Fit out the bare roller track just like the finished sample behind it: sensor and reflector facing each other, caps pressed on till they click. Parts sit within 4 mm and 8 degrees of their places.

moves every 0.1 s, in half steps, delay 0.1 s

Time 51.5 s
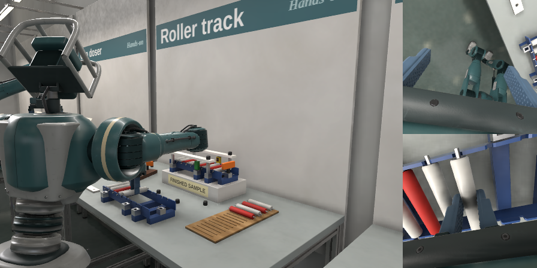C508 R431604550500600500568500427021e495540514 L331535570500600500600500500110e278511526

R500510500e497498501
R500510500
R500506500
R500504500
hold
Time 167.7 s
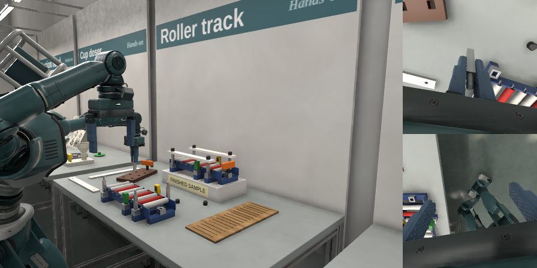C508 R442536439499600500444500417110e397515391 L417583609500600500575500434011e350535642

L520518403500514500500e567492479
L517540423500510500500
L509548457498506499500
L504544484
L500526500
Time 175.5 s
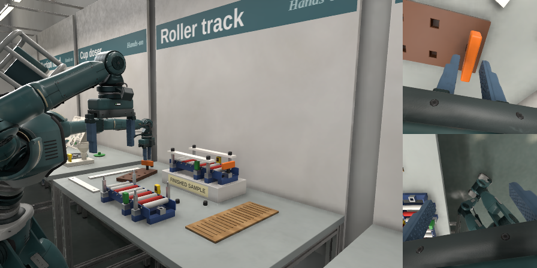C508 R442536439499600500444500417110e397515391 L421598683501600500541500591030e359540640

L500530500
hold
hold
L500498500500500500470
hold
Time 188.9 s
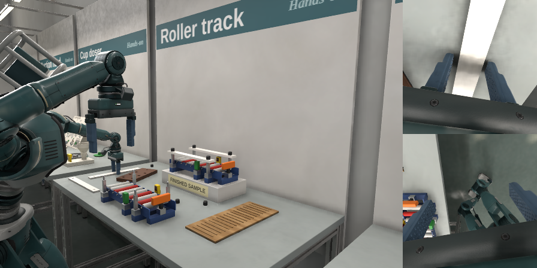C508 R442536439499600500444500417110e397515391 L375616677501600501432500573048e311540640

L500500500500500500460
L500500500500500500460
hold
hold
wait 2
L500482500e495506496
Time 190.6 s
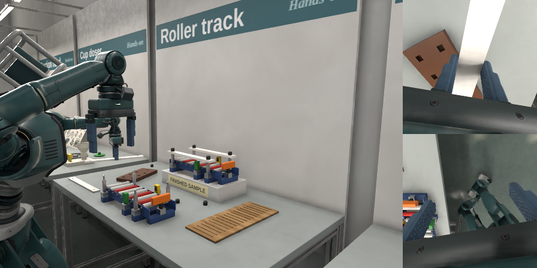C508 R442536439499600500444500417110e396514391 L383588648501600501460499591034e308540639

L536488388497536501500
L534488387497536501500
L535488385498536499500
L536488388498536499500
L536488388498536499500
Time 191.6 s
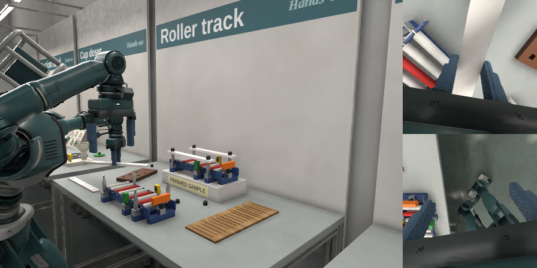C508 R442536439499600500444500417110e396514391 L400582589500600500523500597034e350534642

L536488388498536499500
L536486388498536499500e618474449
L536486388498536499500
L537488390498536499500
L537490390498534499500
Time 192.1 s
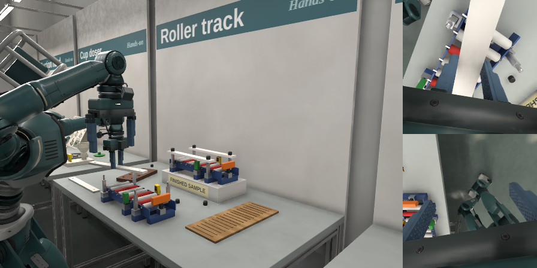C508 R442536439499600500444500417110e396514391 L408579563500600500551500586034e376529631

L536502394498534499500
L531514401501532498500
L522528433501522498500
L511532468498510499500
L505522493
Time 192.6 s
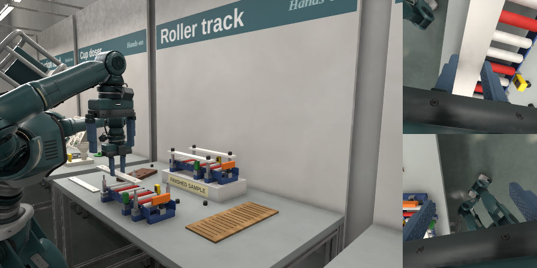C508 R442536439499600500444500417110e396514391 L416582537500600500573500568034e398530610

hold
hold
hold
L500502500
L502506501503500499500
L502510501
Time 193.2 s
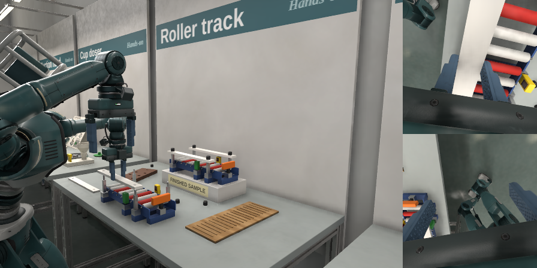C508 R442536439499600500444500417110e396514391 L416584537500600499573501568034e398530610

L502510501
L500510500
L500512500
L500512500
L500512500
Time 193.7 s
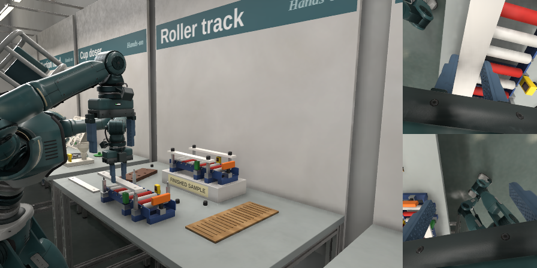C508 R442536439499600500444500417110e396514391 L416587537501600500573499568034e398532610

L500510500
L500510500
L500510500
L500510500
L500510500
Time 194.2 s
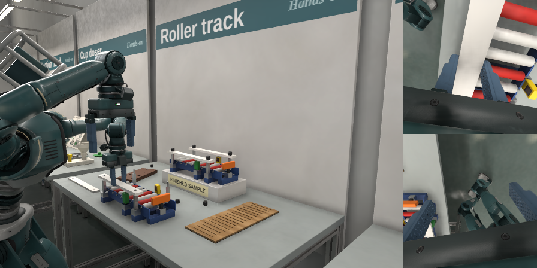C508 R442536439499600500444500417110e396514391 L416590537500600500573500568034e398533610

L500510500e501498498
L500508500
hold
hold
L500500500
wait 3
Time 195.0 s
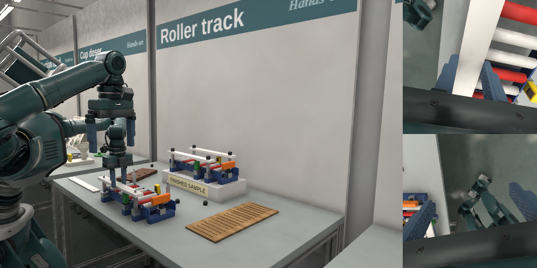C508 R442536439499600500444500417110e396514391 L416591537501600500573500568034e398533610

L500500500500500500510
L500500500500500500508
hold
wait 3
L500492500
L500480500
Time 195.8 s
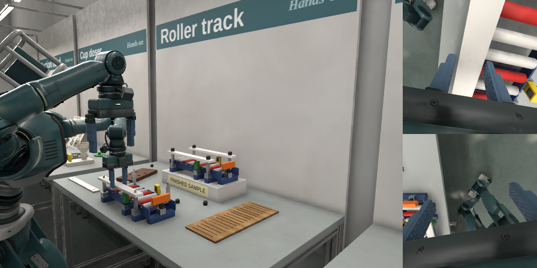C508 R442536439499600500444500417110e396514391 L416591537501600500573500568042e398533610

L500458500
L500446500
L500450500
L500466500
L500484500
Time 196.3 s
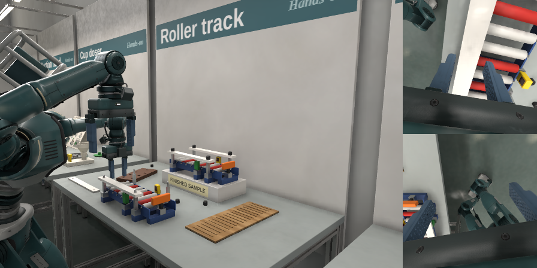C508 R442536439499600500444500417110e396514391 L416581537501600500573499568042e398528610

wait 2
L500500500
B503496502
B509490504
B517482507
B523475510
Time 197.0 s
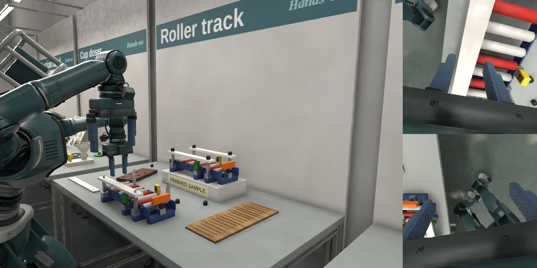C508 R444535439500600500444500417110e399514390 L417579536501600500573499568042e399527609

B528470512
B531467514
B532466514
B531467514
B529469513
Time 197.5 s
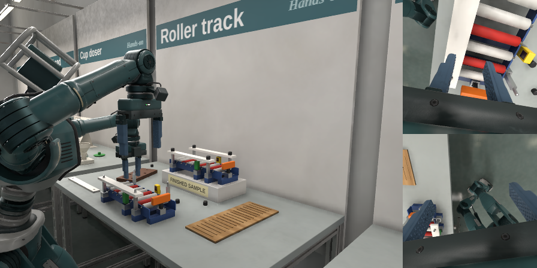C508 R467536431499600500448500414110e426514379 L436580527501600500570499572042e415527598

B525473512
B520478509
B513485506
B507493503
L497500501500500500500
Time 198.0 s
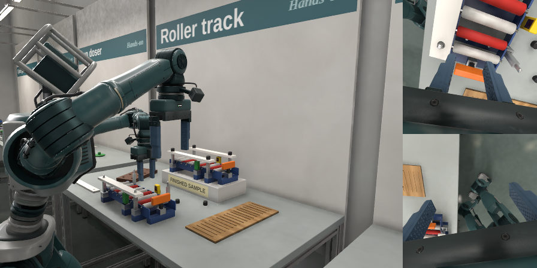C508 R483536427499600500451500413110e441514374 L448580521500600500567499574042e423527593

L497500501
hold
hold
hold
hold
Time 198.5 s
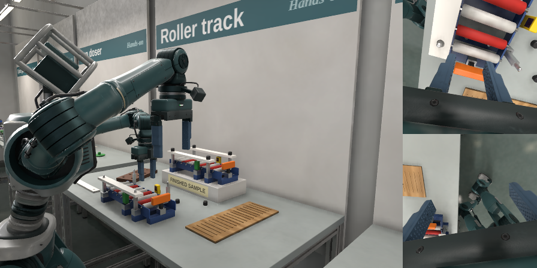C508 R483536427499600500451500413110e441514374 L448580521500600500567499574042e423527593

L494490511
L487482525
L470486553
L456496580500502500500
L447504596
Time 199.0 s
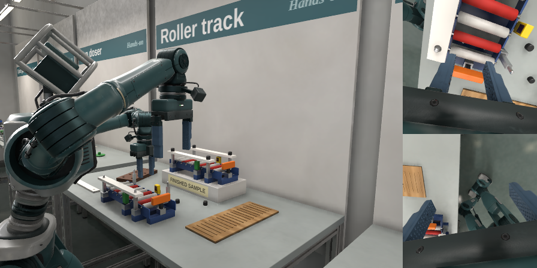C508 R483536427499600500451500413110e441514374 L444577529501600500567499574042e415527602

L445508601500502500506
L445512601
L445512601
L445510601
L444510603501502503500
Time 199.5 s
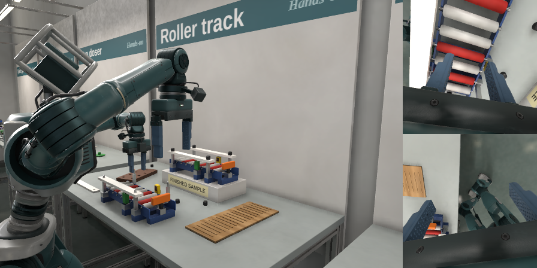C508 R483536427499600500451500413110e441514374 L432579553501600500568499573048e391532616

L443512601
L441512598502502501500
L436510596
L429510591
L423512585500502500500
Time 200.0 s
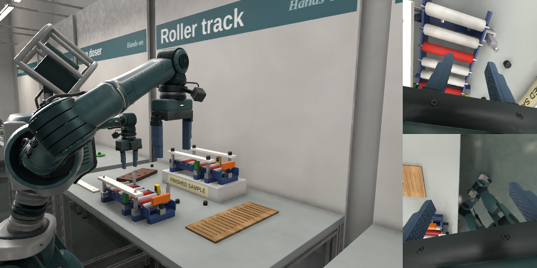C508 R483536427499600500451500413110e441514374 L417582579501600500569499572048e355537621

Re500500500 L417512577e370518453
L409510569
L404510561
L398512555501502503500
L396510548e400520413
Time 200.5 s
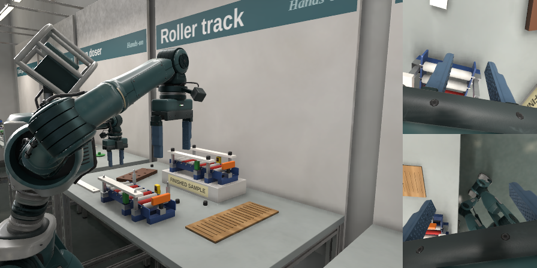C508 R483536427499600500451500413110e442514374 L395585599501600500570499572048e320541607

L395510545e410506406
L393510544e424490405
L392510546499502502500
L393510544
L397514544500502500500
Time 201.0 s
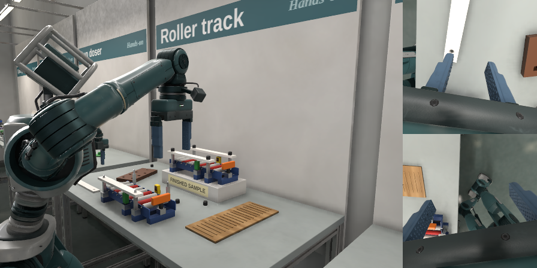C508 R483536427499600500451500413110e442515375 L365588612501600500571500570048e295542579

L405520540e474506437
L430524528501502503500e486512461
L461526514e493508478
L485518505
hold
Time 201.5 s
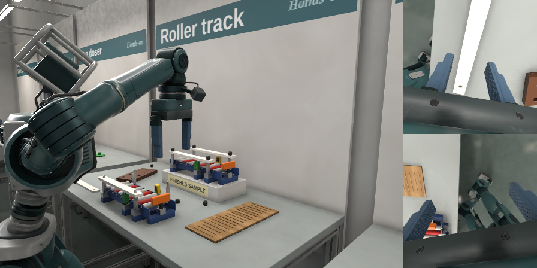C508 R483536427499600500451500413110e441514374 L348593620500600500572500570048e291544569

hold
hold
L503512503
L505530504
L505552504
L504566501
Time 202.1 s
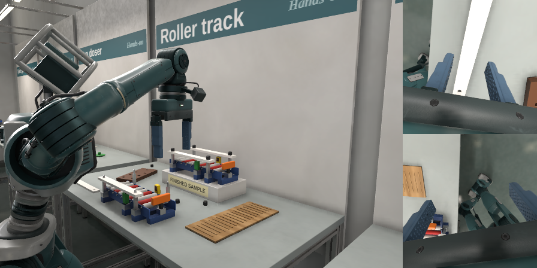C508 R483536427499600500451500413110e442514374 L348598621500600500572500570048e292544570

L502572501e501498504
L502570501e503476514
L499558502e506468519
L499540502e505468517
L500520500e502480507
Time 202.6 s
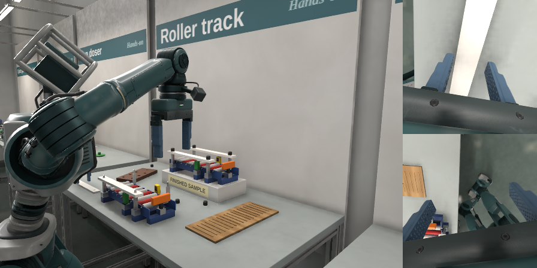C508 R483536427499600500451500413110e441514374 L348615621500600500572500570048e293540573

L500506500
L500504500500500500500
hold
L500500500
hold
